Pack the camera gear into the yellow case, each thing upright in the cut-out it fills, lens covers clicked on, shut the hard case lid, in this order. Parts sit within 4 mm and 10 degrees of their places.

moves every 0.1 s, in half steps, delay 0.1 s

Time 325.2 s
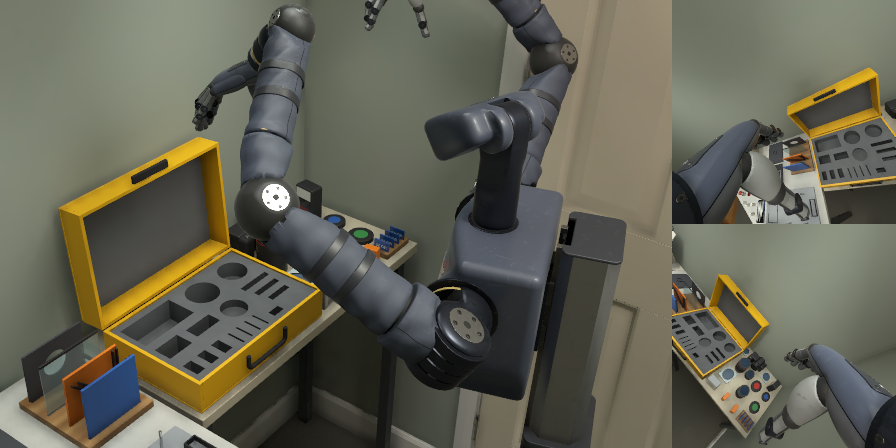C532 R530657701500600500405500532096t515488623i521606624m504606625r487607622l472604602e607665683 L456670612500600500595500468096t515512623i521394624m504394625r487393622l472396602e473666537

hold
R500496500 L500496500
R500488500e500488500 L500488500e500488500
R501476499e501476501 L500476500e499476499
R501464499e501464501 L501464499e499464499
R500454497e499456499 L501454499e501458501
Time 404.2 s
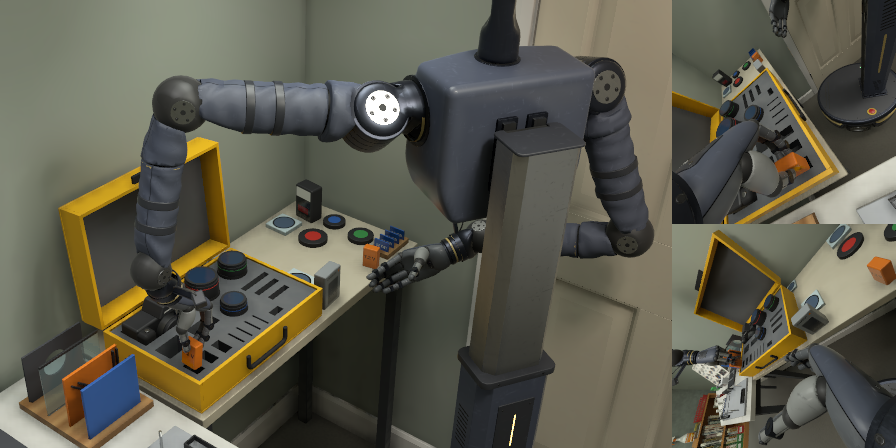C532 R531777652438509422433546558096t515488623i521606624m504606625r487607622l472604602e650743646 L431783603491599488442486420015t515468624i524438625m507438625r490457556l478458551e434656602

L501498501
hold
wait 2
L500500500507498493500
L497502497513494485500
L499504496509496486500
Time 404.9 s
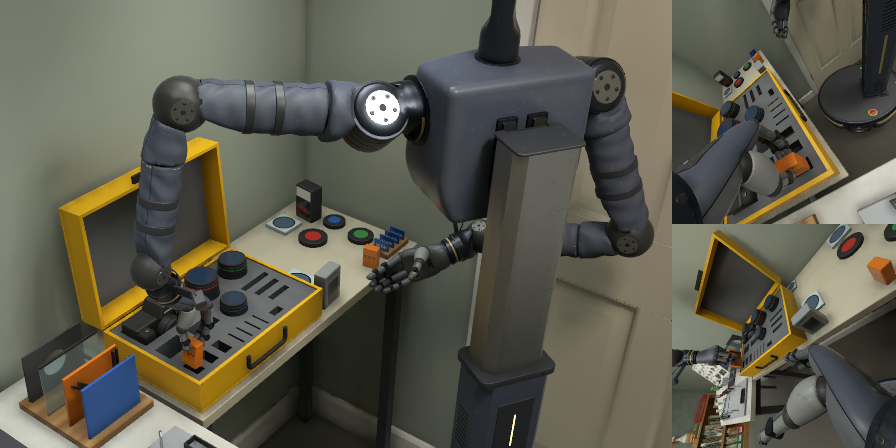C532 R531777652438509422433546558096t515488623i521606624m504606625r487607622l472604602e650743646 L432783603495600492442490419015t515468624i524438625m507438625r490457556l478458551e434658600

L500506497503498494500
L500508500
L501508501
L501508501
L500510500
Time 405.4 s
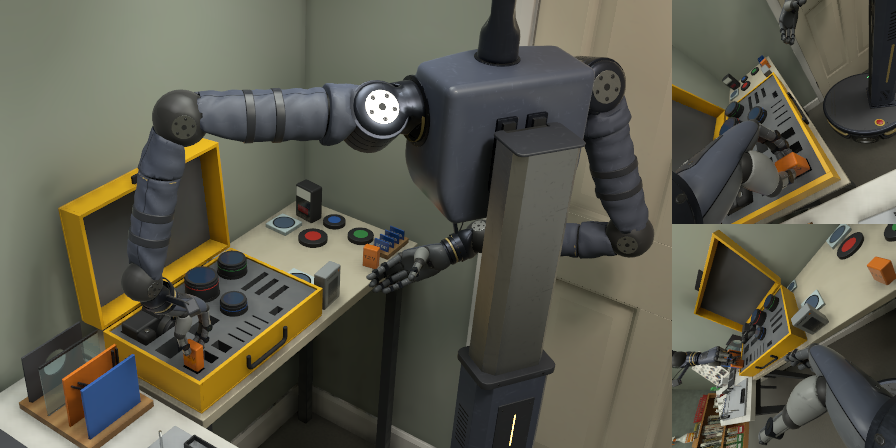C532 R531777652438509422433546558096t515488623i521606624m504606625r487607622l472604602e650743646 L432785603499600494443495418015t515468624i524438625m507438625r490457556l478458551e434661598

L500512497
L501514499t505471488m498513495
L500500500
L500498500i498515494m499511496
hold
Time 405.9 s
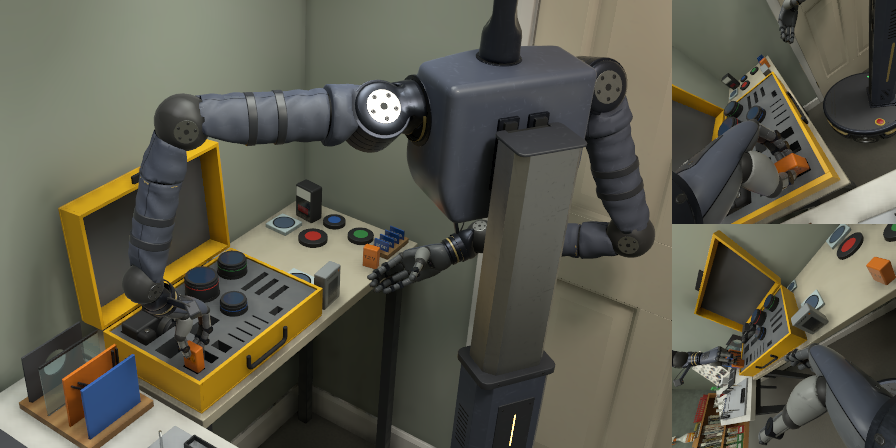C532 R532777652438509422433546558096t515488623i521606624m504606625r487607622l472604602e650743646 L432785603499600494443495418015t515469624i523439625m506439624r490457556l478458551e434662598

hold
hold
hold
L501486499
L500478500
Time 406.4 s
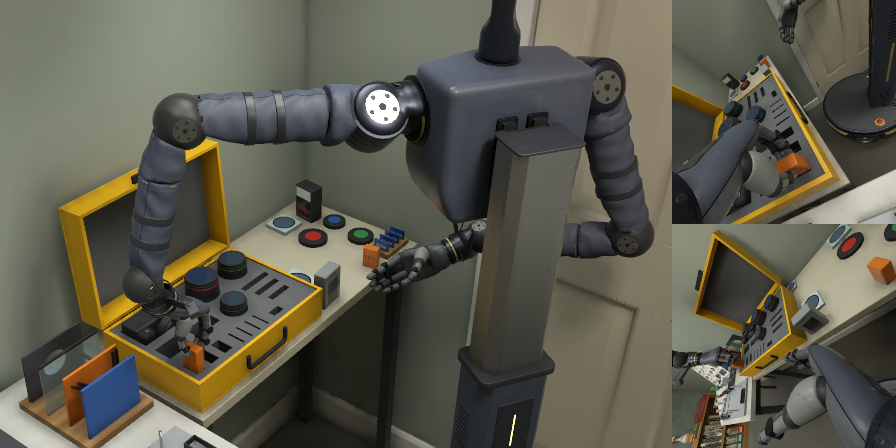C532 R532777652438509422433546558096t515488623i521606624m504606625r487607622l472604602e650743646 L432785603499600494443495418015t515469624i524439625m506439625r490457556l478458551e434661598

L499484501
hold
L501498499
hold
hold
